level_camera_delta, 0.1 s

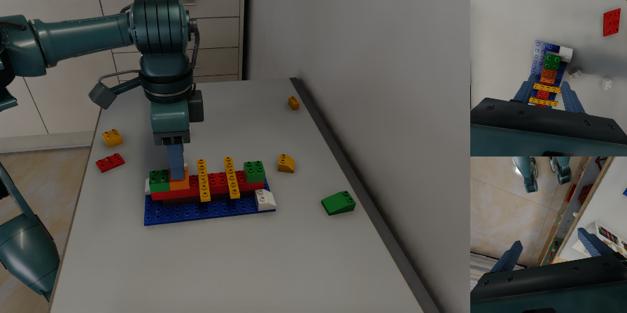R -390 178 102, 0 100 0, 73 0 68, 110. L -86 354 397, 0 100 0, -15 0 99, 51. Base. Camera 463, 1 66 75, 100 -2 0

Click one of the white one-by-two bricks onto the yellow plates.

L500500502500497500500 B500500500
